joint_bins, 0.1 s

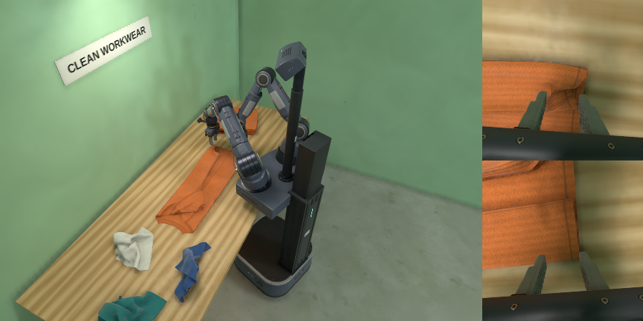R joints -29 50 -11 114 -24 27 24, 390 -63 876, 0 0 -100, 33 -95 0, 45. L joints -27 67 -16 69 -5 52 43, 565 14 884, 0 0 -100, 33 -94 0, 43. Torso joints 580. Base. Camera -703 1010 2184, 52 -52 -68, -71 -71 -1

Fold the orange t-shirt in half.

128 128 128 128 128 128 128 104 128 131 128 124 128 130 129 100 128 128 128 128
